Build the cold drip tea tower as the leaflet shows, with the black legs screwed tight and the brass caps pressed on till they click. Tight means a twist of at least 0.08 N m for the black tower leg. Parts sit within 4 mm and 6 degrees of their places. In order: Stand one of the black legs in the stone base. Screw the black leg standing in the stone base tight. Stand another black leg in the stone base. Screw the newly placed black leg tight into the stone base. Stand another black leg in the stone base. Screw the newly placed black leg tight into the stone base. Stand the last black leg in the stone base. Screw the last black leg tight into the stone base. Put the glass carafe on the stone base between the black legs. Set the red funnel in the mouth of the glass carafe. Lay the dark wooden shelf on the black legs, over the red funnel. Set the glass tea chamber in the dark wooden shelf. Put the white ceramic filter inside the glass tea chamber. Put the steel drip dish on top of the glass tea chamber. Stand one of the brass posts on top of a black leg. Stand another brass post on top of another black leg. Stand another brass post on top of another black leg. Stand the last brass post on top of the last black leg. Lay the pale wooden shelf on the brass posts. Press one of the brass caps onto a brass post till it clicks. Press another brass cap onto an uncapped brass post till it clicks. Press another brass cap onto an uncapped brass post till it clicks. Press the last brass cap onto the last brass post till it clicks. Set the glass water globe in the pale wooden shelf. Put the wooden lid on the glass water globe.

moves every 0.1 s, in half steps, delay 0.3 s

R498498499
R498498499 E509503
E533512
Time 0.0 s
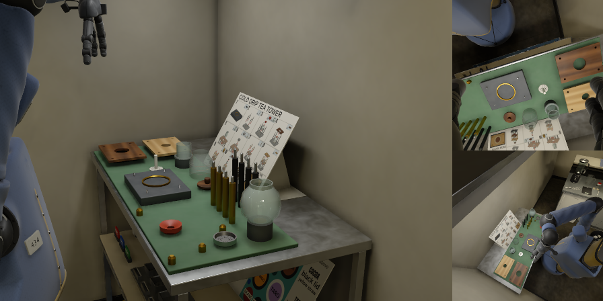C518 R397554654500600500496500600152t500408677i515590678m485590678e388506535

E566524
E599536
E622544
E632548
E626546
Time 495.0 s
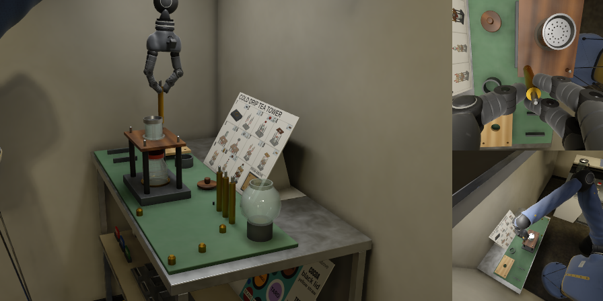C518 R451579656494600493409491460000t500488675i515516678m485506677e421466559

R496498501502500498500
R496498501504500499500
R496496501506500499500
R496496501506500499500
R496498501504500499500
hold
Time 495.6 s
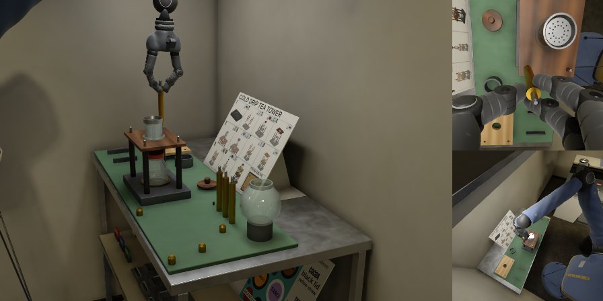C518 R450579656494600495409493460000t500488675i515516678m485506677e422467556

hold
hold
hold
hold
R498500502
hold
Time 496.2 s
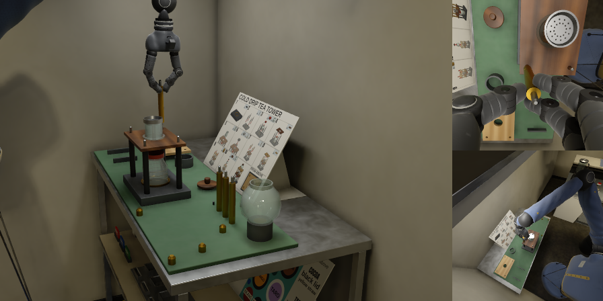C518 R450579656495600498409494460000t500488675i515516678m485506677e422467554

R498500502
R498500502i500485493m500503501
hold
R497500504
hold
R498500502
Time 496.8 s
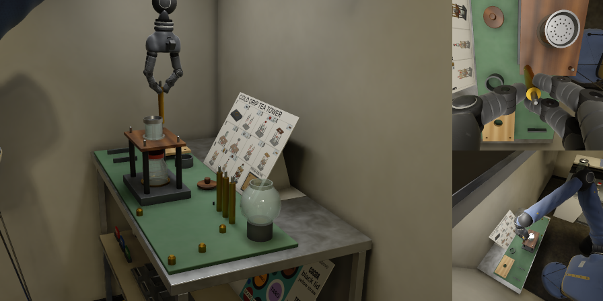C518 R450580656495600498409494460000t500488675i515515678m485506677e423468554

hold
R496500501
R496500501
R498500502
R498500502
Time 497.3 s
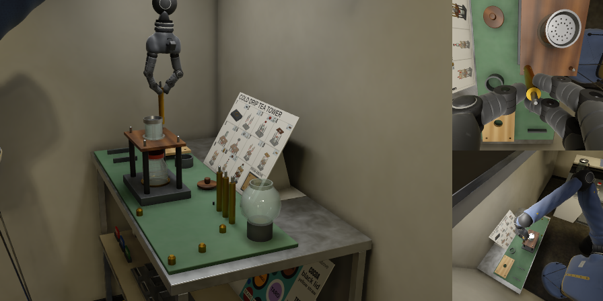C518 R450580656495600498409494460000t500488675i515515677m485506677e423468554

R498502502
R498502502
R498502502
R498502502
R496502501
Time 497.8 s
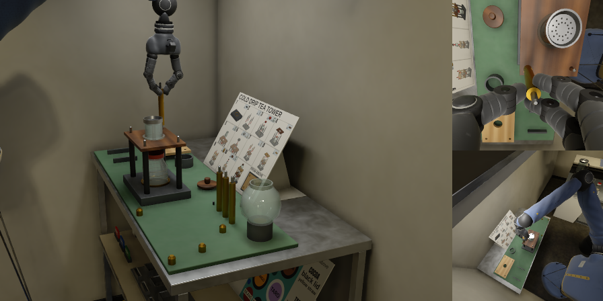C518 R451582656495600498409494460000t500488675i515515677m485506677e424469554

R496502501
R498502502
R498502502
R498502502
R496502501
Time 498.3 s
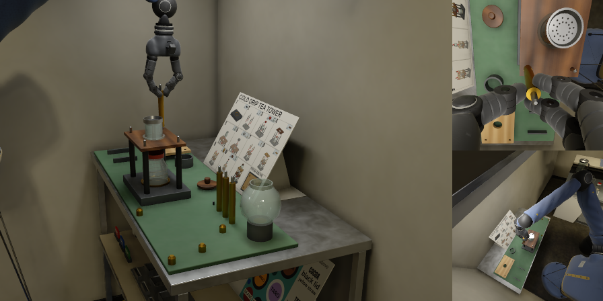C518 R450583656495600498409494460000t500488675i515515677m485506677e424470554

hold
R498500502
R498500502
R498502502
hold
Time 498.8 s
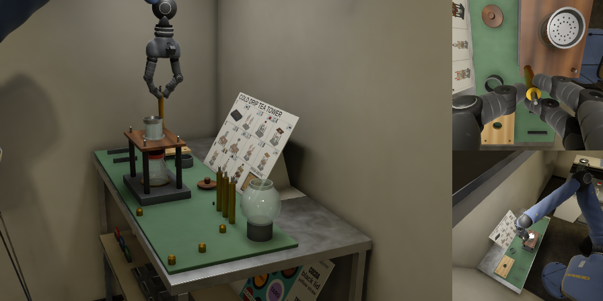C518 R450584656495600498409494460000t500488675i515515677m485506677e425470554

R496502501
hold
R498500502
R498502502
hold
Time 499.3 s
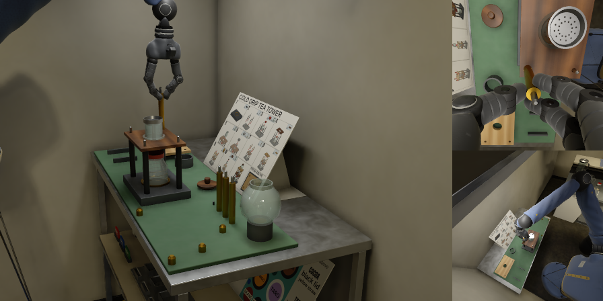C518 R451585656495600498409494460000t500488675i515515677m485506677e425471554

R498498502
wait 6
R496500501
hold
R498502502
R498504502
hold
hold
hold
hold
hold
R498498502
hold
hold
hold
hold
R498498502
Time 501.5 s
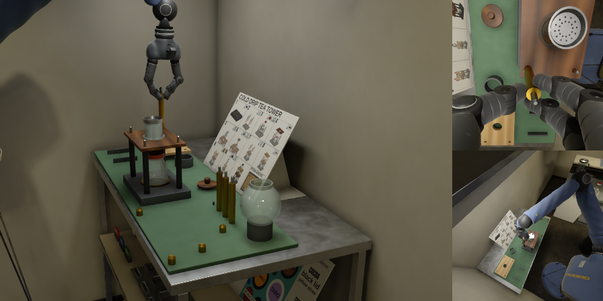C518 R451585656495600498409494460000t500488675i515515677m485506677e425471554

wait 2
Rt500506498i500489496m500502501
Rt500502499i500496498m500501500
Rt500499500i500501500
Rt500498500i500502500m500503500
Rt500496500i500503500m500504500
Rt500496500i500503500m500506501
Rt500487501i500511500m500519502
Ri500512500m500520502
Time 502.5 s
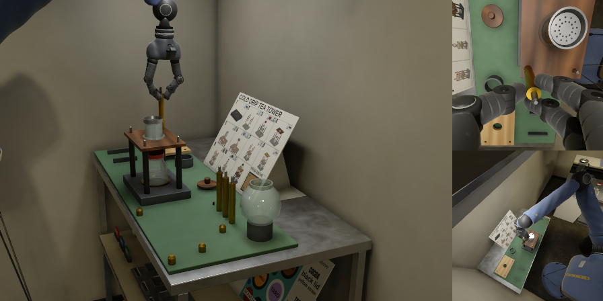C518 R451585656495600498409494460004t500487676i515519678m485507676e425471554

Rt500491501i500507500m500514501
Rt500496500i500499500m500505500
hold
hold
hold
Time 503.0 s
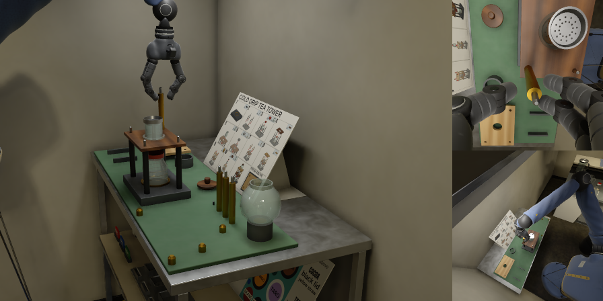C518 R451585656495600498409494460032t500473677i515530678m485527678e425471554

hold
R496494501
R496488501
R496476501
R496464501
R496448501
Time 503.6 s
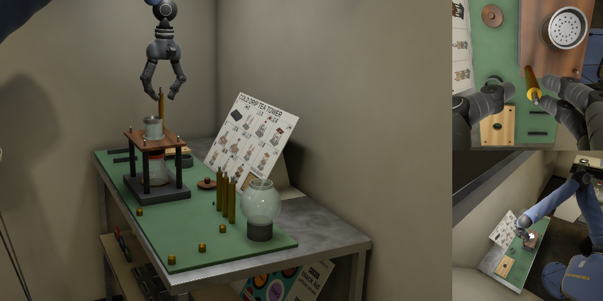C518 R451585656495600498409494460032t500472676i515526678m485527678e425470554

R500440500
R511438484
R525444464e476474477
R541466443500502498500e485484463
R550486430
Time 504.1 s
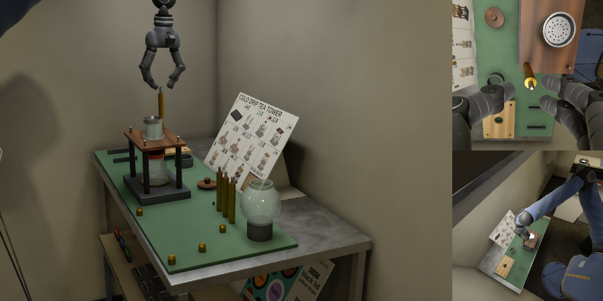C518 R451573655495600498409494460032t500472676i515526678m485527678e420465552

R555498425
R554498427
R554498431498498498500
R552498428499500496500e495504460
R552496428e495504460
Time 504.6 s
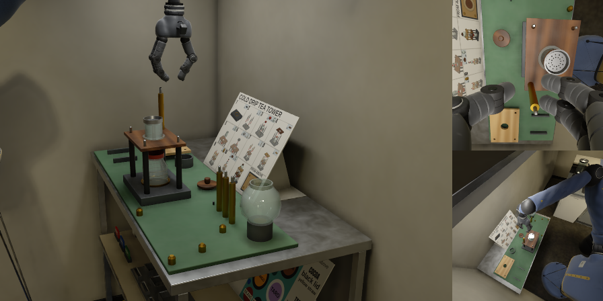C518 R464567638495600499408495461032t500472676i515526678m485527678e418463540

R552496426500500498500e499506461
R554500427500500498500m500499500e501508464
R555500425
R552500426499500496500
R552502428
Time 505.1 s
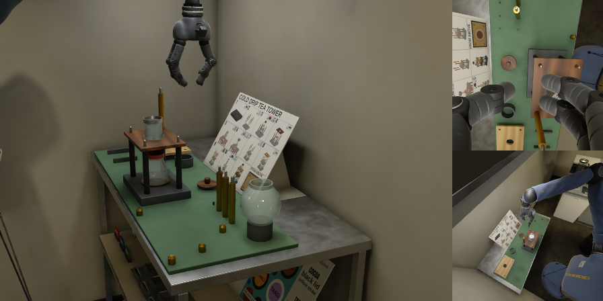C518 R479567618496600499408497460032t500472676i515526678m485527678e416464528

R549520432
R544540439500500498500
R532564457e521536473
R517580475499500496500e526538480
R506588491e532544481
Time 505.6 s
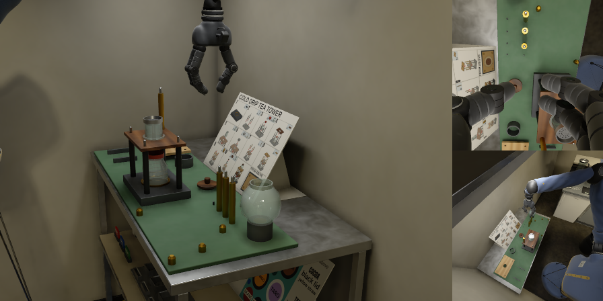C518 R494571598498600500408498460031t500472676i515526678m485526678e418469519

R500590500e536554480
R495592503e546576474
R496592501
R496590499
R496582501e534566482
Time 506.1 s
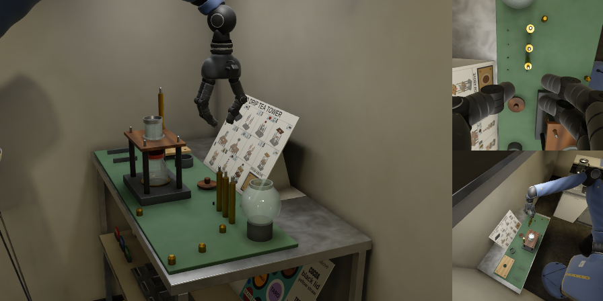C518 R498594593499600499408499460031t500472676i515526678m485526678e427482513

R498574502e535574478
R498568500
R498556500
R497546504
R497536504
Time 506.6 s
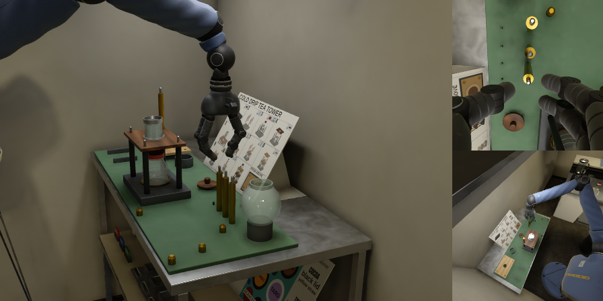C518 R498617592500600499408499460031t500472676i515526678m485526678e435499510

R496530501
R496520499
R498512500
hold
R497498504
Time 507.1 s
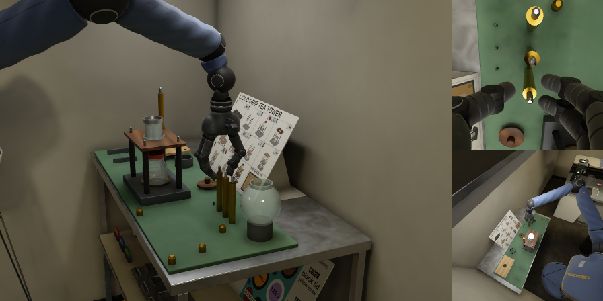C518 R498629592500600499408499460031t500472676i515526678m485526678e438505509

hold
hold
Rt500504500i500496500m500496500
Ri500495500
Rt500504500m500496500
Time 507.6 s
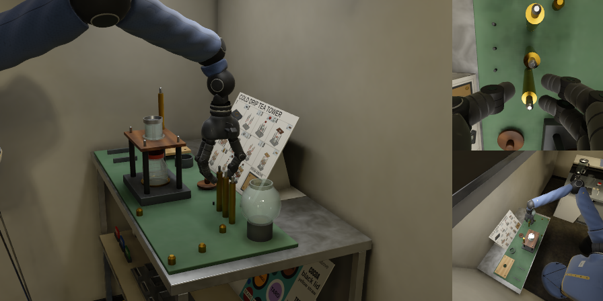C518 R498631592500600500408500460031t500472676i515526678m485526678e438505510

Rt500504500i500495500m500496500
Rt500504500i500495500m500496500
Rt500504500i500495500m500496500
Rt500504500i500495500m500495500
Rt500504500i500495500m500496500
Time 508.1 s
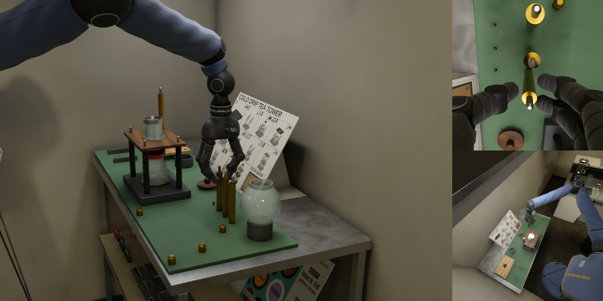C518 R498631592500600500408500460019t500478676i515520678m485520678e438505510

Rt500504500i500495500m500495500
Rt500504500i500495500m500495500
Rt500499500i500495500m500501500
Ri500495500m500501500
Rt500502499i500500499m500498499
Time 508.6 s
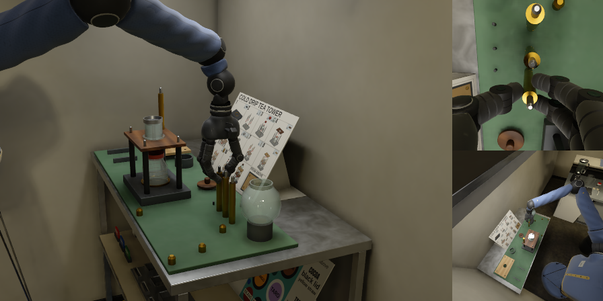C518 R498630592500600500408500460008t500483677i515512678m485515678e438505510

Rt500508498i500497498m500493498
Rt500512496i500495497m500490497
Ri500494498
Rt500508497
Ri500497499m500490496
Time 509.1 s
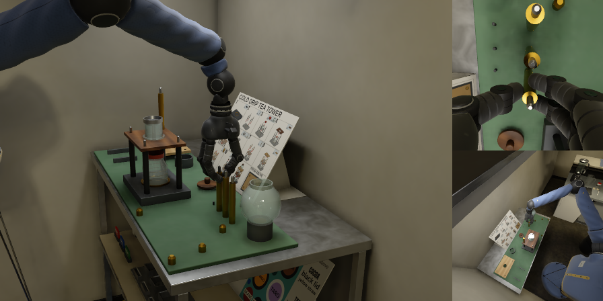C518 R498631592500600500408500460004t500485676i515509677m485515678e438505510

hold
Rt500508496m500489496
R498490502
R498482502t500509496
R498472502
R496462499m500489496
R498448500t500510496m500488495
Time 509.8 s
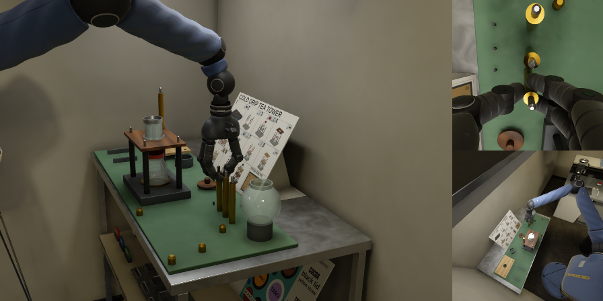C518 R498630592500600500408500460003t500485676i515507676m485515678e438504509

R498438500t500511496i500496499m500487495e486472501
R498426502t500512495i500496498m500486494e483464503
R496416501500500500500e481462503
R498408502e481460505
R498406502i500497499e480460510
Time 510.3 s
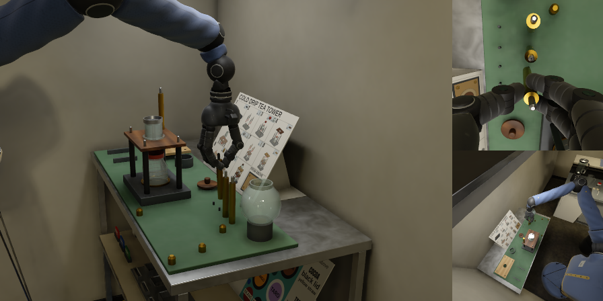C518 R498617592500600500408500460002t500486676i515506676m485515678e434497509

R497404504e479460514
R497402504e479460516
R498402502500500502500e478454520
R493404503e468434533
R484408511498500502500e463434536
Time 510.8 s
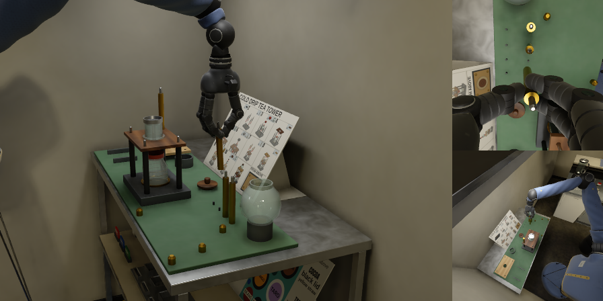C518 R498593592500600500408500460002t500486676i515506676m485515678e427485510

R472412519e466446532
R453430532e464446532
R439450544500500502500e467452526
R427470554e481472517
R423488555500500502500
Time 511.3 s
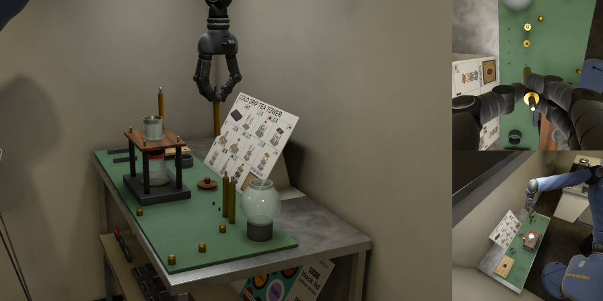C518 R494569595499600500408499460001t500486676i515506676m485515678e416468517

R423496555i500498500m500485494
R422498557500500502500
R420498558
R420496560499498504500e501494518
R422496559e500494520
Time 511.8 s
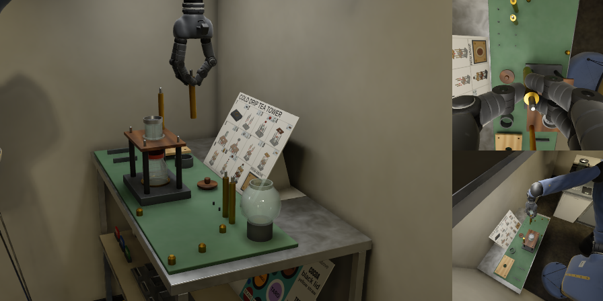C518 R475564609499600499408498460001t500486676i515506676m485515678e412463520

R422498557e503498519
R423500555e505500519
R422498557e504498521
R422496559502500502500e505498525
R422498559e507500528
